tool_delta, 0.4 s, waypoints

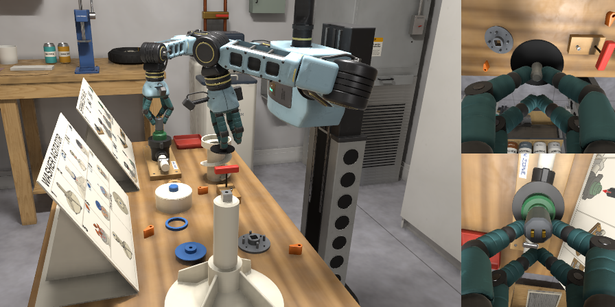R -240 414 1355, 1 100 0, -89 0 -46, 21, tips 19 -18 130, 19 19 130, -19 4 131, -19 -6 130. L 5 337 948, 20 98 5, -27 0 96, 6, tips 19 9 130, 19 -13 130, -19 -7 130, -19 4 130. Base. Camera 568, 1 37 93, 100 -2 0

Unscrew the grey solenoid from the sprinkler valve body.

R502507498499500462485t500524489i502462476m500465472r500534474 L500500500500500500494t500487494i500520490m500520489r500481488 B500500500
